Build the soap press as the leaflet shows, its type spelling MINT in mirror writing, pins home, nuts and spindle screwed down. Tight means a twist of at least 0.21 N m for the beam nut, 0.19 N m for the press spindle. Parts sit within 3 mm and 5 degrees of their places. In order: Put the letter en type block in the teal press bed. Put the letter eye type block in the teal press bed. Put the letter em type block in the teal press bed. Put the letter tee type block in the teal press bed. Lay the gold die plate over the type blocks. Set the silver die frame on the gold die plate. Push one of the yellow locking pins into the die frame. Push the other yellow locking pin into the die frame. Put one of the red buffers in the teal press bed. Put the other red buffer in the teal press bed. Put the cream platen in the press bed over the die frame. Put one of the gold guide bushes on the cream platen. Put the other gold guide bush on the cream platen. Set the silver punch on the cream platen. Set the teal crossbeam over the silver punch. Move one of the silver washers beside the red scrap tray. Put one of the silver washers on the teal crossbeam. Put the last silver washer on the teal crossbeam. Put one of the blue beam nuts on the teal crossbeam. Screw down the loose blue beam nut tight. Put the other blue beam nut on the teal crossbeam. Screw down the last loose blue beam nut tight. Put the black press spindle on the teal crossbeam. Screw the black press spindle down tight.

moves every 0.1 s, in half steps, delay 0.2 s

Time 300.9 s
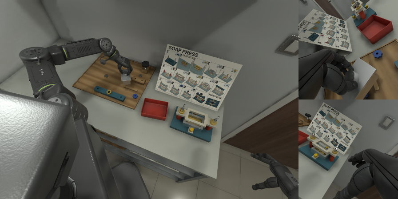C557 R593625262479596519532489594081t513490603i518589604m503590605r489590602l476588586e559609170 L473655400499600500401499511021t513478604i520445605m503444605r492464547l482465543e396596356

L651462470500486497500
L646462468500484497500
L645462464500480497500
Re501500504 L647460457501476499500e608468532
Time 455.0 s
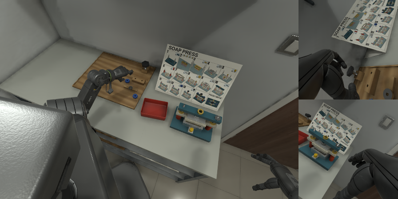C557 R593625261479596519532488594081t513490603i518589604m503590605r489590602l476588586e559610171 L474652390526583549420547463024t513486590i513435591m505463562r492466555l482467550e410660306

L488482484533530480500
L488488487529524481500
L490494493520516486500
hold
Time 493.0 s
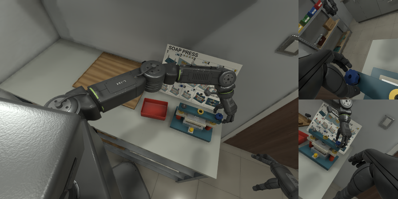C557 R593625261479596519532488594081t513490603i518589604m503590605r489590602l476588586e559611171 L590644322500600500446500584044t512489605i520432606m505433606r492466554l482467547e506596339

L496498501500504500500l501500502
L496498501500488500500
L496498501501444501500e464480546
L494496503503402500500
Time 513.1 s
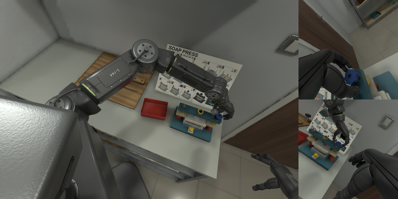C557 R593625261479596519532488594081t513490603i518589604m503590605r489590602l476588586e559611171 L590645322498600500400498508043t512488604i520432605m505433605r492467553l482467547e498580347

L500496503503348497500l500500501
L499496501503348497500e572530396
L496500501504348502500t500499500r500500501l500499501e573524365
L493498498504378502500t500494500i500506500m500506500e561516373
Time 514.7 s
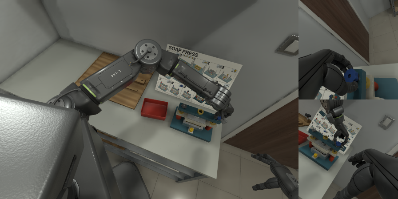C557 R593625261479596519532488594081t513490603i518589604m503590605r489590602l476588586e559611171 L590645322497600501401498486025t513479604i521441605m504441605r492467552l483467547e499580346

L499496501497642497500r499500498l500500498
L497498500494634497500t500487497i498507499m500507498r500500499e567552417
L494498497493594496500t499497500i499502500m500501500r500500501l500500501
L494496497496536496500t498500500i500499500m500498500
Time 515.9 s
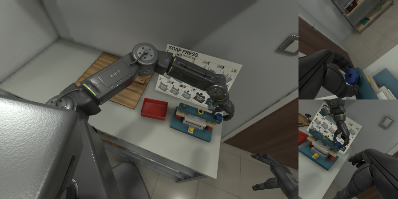C557 R593625261479596519532488594081t513490603i518589604m503590605r489590602l476588586e559611171 L590645322498600502403498525040t513487604i521434605m505434605r492467552l482467547e498583348

L500496503502352496500l500500502e555506431
L500496503504348496500
L499496501503346497500e570534397
L494500500503348500500t500499500m500501500e574528369
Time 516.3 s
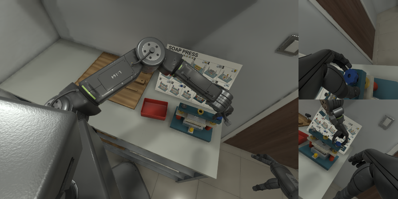C557 R593625261479596519532488594081t513490603i518589604m503590605r489590602l476588586e559611171 L590645322498600499411498454044t512490604i520433605m505433605r492466555l482468549e503575340

L494498497503378500500t500493500i500506500m500506500e561518373
L494496494t500488500i500512500m500512500
L494492494503466500500t500488500i500512500m500512500
Lt500493500i500505500m500506500
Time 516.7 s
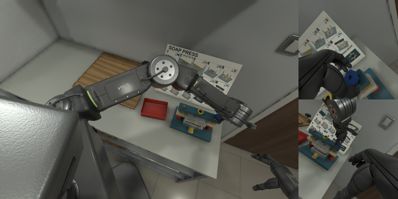C557 R594625261479596519532488594081t513490603i518589604m503590605r489590602l476588586e559611171 L590645323500600499470499405041t512488604i520434605m505435605r492466555l482467550e513578324

Lt501498499m500503498
Lt501489497i499505498m500507497r499499499l500500499
Lt502481494i498509497m500510495r500500497l501500498
Lt502479494i498510497m500511496
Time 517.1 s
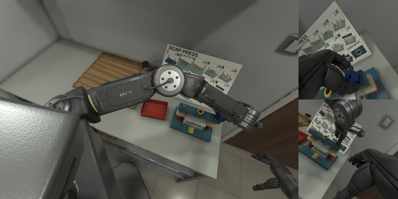C557 R593625261479596519532488594081t513490603i518589604m503590605r489590602l476588586e559611171 L590645322500600500484500401028t512482605i520442606m505441606r492467555l482467550e515578318

Lt501485496i499508498m500509497r500500498l501499498
L494498500500528500500t501480494i499511497m499512496r500500498l501500498e486500532
L494498500500572500500t501476492i498513496m499513494r500500498l500500498
L493498498499614499500t501478493i498512497m500513495r500500498l500500498e448482608
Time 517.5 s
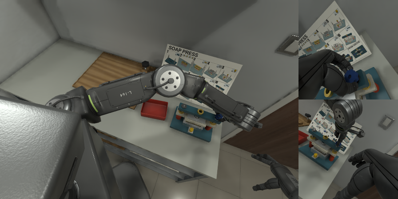C557 R594625261479596519532488594081t513490603i518589604m503590605r489590602l476588586e559611171 L590645322500600500484500401026t513480604i520442605m505442605r492466552l483467548e515578318

L493496496497638500500t501474491i498513496m500514494r500500498l500500498e435504626
L493496496497648500500t502471489i498515495m500515494r500500498e429520623
L492496497499652499500t502468487i498517494m499517493l500499498
L492494497500650497500t502469487r499499499
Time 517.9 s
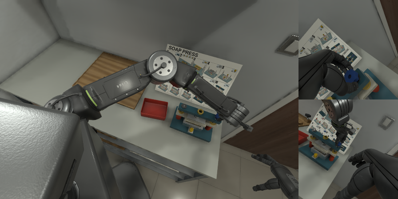C557 R593625261479596519532488594081t513490603i518589604m503590605r489590602l476588586e559611171 L590645322499600500441500419025t513480604i520442605m505442605r492466550l482467545e509576331

L493494498499646496500
L494494500499642496500i498518494m500518492r500499499l500499499
L496496501497640497500
L497496503497640497500
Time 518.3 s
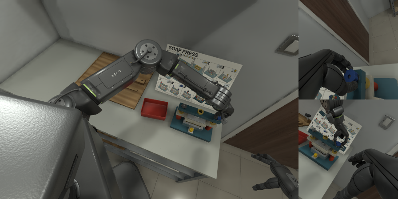C557 R594625261479596519532488594081t513490603i518589604m503590605r489590602l476588586e559611171 L590645322498600501401498486024t513478604i520442605m504441605r492466548l482466543e499581346

L497496503497644497500i497515495m501519492r500499499
L497496500494634497500t500479493i498510497m501512495e566552418
L497496500493594496500t499495499i499502500m500502500r500500501
L497494500493536496500t498500500i500499500m500499500r500501501
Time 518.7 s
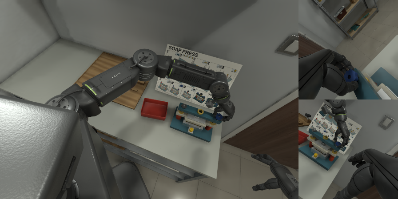C557 R593625261479596519532488594081t513490603i518589604m503590605r489590602l476588586e559611171 L590645322497600503418496557024t514479604i521444605m503442605r492465547l482465543e499593347

L497496500497464497500t498500500i500499500m500498500
L496496501501408499500t498500499i500498500m500497500
L494496500501376499500t498501499i500498500m500497500e449430557
L494496497499366496500t499506500i500493500m500493500r500500501l500501501
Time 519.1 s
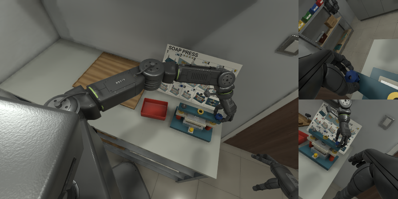C557 R593625261479596519532488594081t513490603i518589604m503590605r489590602l476588586e559611171 L590645322499600501440499580028t515482605i521442605m503441605r492466548l482465543e504596341

L493498496496364496500t499508500i499490500m501492500r500501503l500502504
L494498494496364496500t500506500i499493500m501495500r500501503l500501504e515408466
L496498496496360496500i499497500m502498500r500500505e534426443
L497496500499356496500i499500500m501500500l500500501e547468436
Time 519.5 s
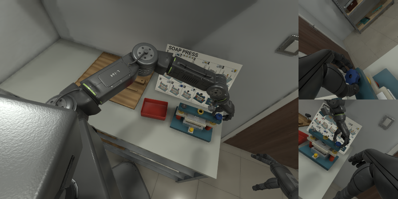C557 R593625261479596519532488594081t513490603i518589604m503590605r489590602l476588586e559610171 L590645322498600502403498524040t513487604i521435605m503434605r492466549l482466544e498583348

L500496503502350496500l500500501e555504428
L500496503503348497500t500500501r500500502l500500501
L499498501504346499500l500500501e572526387
L494500500503350500500t500498500i500502500m500502500l501501503e575520362
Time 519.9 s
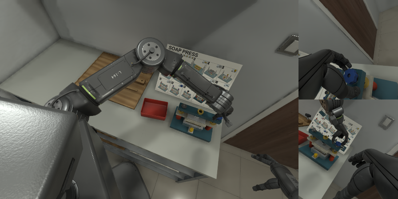C557 R593625261479596519532488594081t513490603i518589604m503590605r489590602l476588586e559611171 L589645322498600499413498451045t513489604i520432605m505432605r492466554l482467547e503575340

L494498497503386500500t500492500i500507500m500507500
L494494494503438500500t500488500i500512500m500512500
L494494494503510500500t500489500i500512500m500512500
L493498498500572500500t500499500i500501500m500501500e472488563
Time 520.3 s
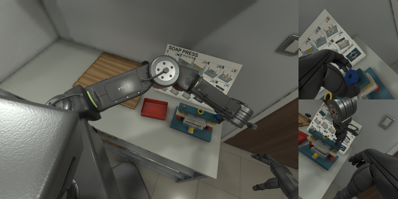C557 R594625261479596519532488594081t513490603i518589604m503590605r489590602l476588586e559611171 L590645322500600499472499404040t513487604i520434605m505435605r492466555l482468550e513578323

L493500498500616500500t501489497i499505498m500506497r499500499l500499499
L494498497499638501500t501476491i498511496m500511494r500500497l500500498e432504620
L494496497499648499500t502468486i498516495m500515493
L494496497499652499500t502470487l501500498
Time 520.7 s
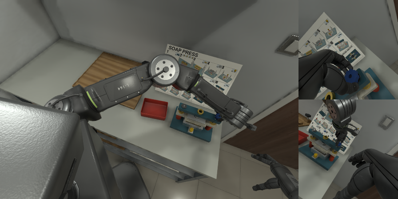C557 R593625261479596519532488594081t513490603i518589604m503590605r489590602l476588586e559611171 L590645322499600500453500412028t514481605i520440605m505441605r492466555l482467550e511576328

L496496498499650499500t502469487i498519494m499518493r500500498l501500498e441534581
L496496498499644499500r500500498
L496496498497640497500r499500498l500500498
L497496500496638496500
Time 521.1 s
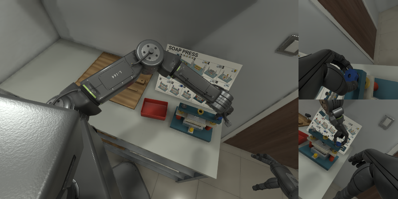C557 R593625261479596519532488594081t513490603i518589604m503590605r489590602l476588586e559611171 L590645322498600500404498471025t514478604i520441605m505440605r492466552l483467547e501579344

L499496501496640496500r500500498l500500498
L499496501497644497500
L497496500496628496500t500481494i500510497m501509497e568550418
L496496496t498498500i500501500m501500500r500500501l500500501
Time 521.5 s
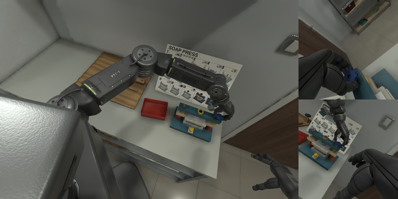C557 R593625261479596519532488594081t513490603i518589604m503590605r489590602l476588586e559611171 L590645322497600502410497544024t514478604i519442605m503442605r492466550l482467545e498590348

L496496496496520496500t497500500i500499500m500498500
L496496498499450499500t497500499i499498500m499497500
Re501500504 L496498501500400500500t498499499i500497500m499496500e451454558
L496498498499376499500t499500499i500497500m499496500
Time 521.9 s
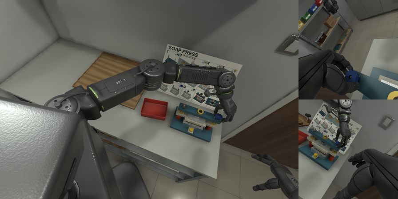C557 R594625261479596519532488594081t513490603i518589604m503590605r489590602l476588586e559611171 L590645322500600501443499582028t515482605i519441605m504442605r492467550l482467545e505596340

L494498497497370497500t499508500i500492500m500492500r500500502l500500501
L494498494496370496500t499509500m501494500
L494496497496370496500t500507500i501496500m502497500l500500501e518404461
L496496498499364496500t500502500r500500502l500500501
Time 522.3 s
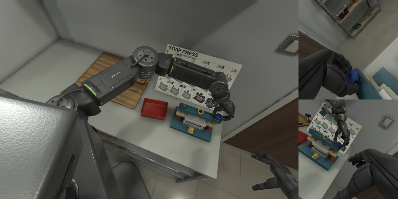C557 R593625261479596519532488594081t513490603i518589604m503590605r489590602l476588586e559611171 L590645322498600502408498539035t513484604i519437605m503436605r492467551l482467546e498586348

L497496500502358496500t500499500l500500501e547474436
L499496501503352497500l500500501e555514431
L500496503503348497500r499500502l500500503e564528414
L499496501503346497500e571530391
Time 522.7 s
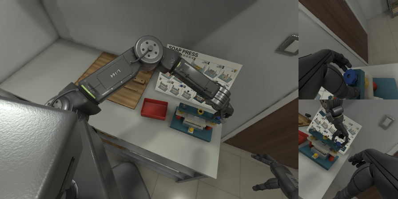C557 R593625261479596519532488594081t513490603i518589604m503590605r489590602l476588586e559611171 L589645321498600499405498469045t512490604i520432605m505432605r492467553l482467547e501574342

L494500500503350500500t500498500i500502500m501501500e575526365
L494496497503386500500t500493500i500507500m501507500e555516381
L493496496503434500500t500488500i500512500m500511500
Lt500489500i500512500m500511500
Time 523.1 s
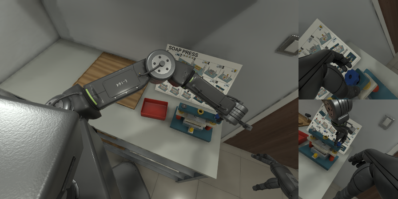C557 R593625261479596519532488594081t513490603i518589604m503590605r489590602l476588586e559611171 L590645322500600499457499410043t512489604i520433605m505433605r491467555l482467550e511577328

L494496500500492500500t500497500i500502500m500502500
Lt501491498i499504499m500505498r500499499l501500499
L494498497t503477492i498510496m499510495r500500498l501500498
Lt504468487i497515495m499515494r500500497
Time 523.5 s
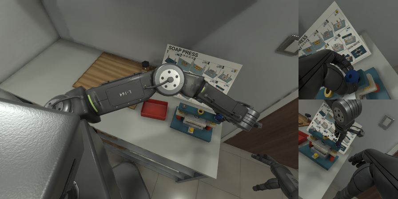C557 R593625261479596519532488594081t513490603i518589604m503590605r489590602l476588586e559611171 L590645322500600500483500401028t512481605i521441606m506440606r491467555l482467550e515578318

Lt503470487l501500498
Lt503469486i497519494m500518493r500500498l501500498
Lt503469487r500500498
L494498500500510500500r500500498l500500498e497506511
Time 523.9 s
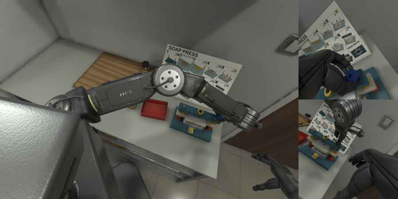C557 R594625261479596519532488594081t513490603i518589604m503590605r489590602l476588586e559611171 L590645322500600500483500401025t513478604i520441605m505441605r491467552l482467548e515578318

L494498500500536500500r500500498l500500498e486500538
L496496501500560500500
L496496501500578500500r500499498l500499498
L496496501500586500500
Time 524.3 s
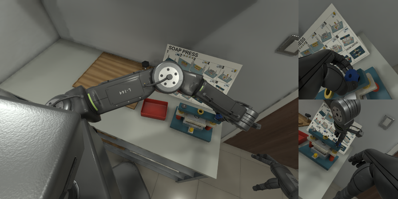C557 R594625261479596519532488594081t513490603i518589604m503590605r489590602l476588586e559611171 L590645322500600500474500403025t513478604i520441605m505441605r492467550l482467545e514578320

L496496498499590499500e457502580
L496498498499592499500e454524585
L496498498499592499500t500468486m500517493r500499499l500499499
L496496498499592499500
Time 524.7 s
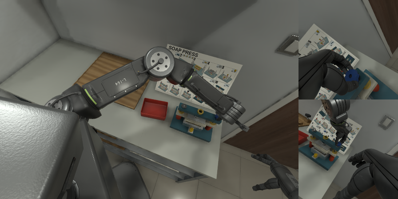C557 R593625261479596519532488594081t513490603i518589604m503590605r489590602l476588586e559611171 L590645322499600500435500424025t515478604i519441605m505441605r492466548l482466544e509575331

L496496498499590499500
L496496498499584499500t498468486m500516494r500499499
L496496498500568497500
L496496498500550497500t497468486i499519494
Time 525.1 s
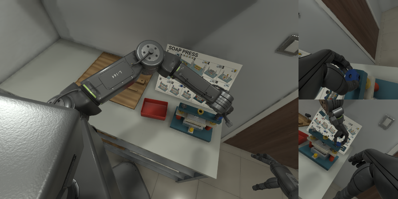C557 R593625261479596519532488594081t513490603i518589604m503590605r489590602l476588586e559611171 L590645322499600500407499464024t516478604i519441605m505442605r492465548l482465543e502579343

L496496498499538499500
L496498498500488500500t495468486
hold
Lt493468486
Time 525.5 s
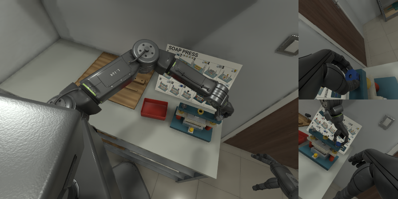C557 R593625261479596519532488594081t513490603i518589604m503590605r489590602l476588586e559611171 L590645322500600500400500490024t518478604i519441605m505442605r492464547l482465543e498581347

hold
L496498498500498500500
L497498500500502500500t494469486i499518494
L497498500500506500500
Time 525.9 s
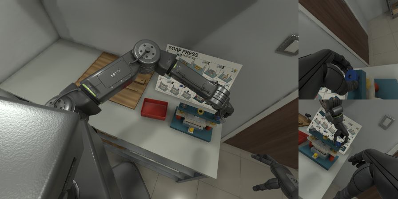C557 R593625261479596519532488594081t513490603i518589604m503590605r489590602l476588586e559611171 L590645322500600500402500479024t515478604i519442605m505441605r492464547l482465543e499581346

L497498500500510500500
L496498501500512500500i498515495m499517493
L497498503500512500500
hold
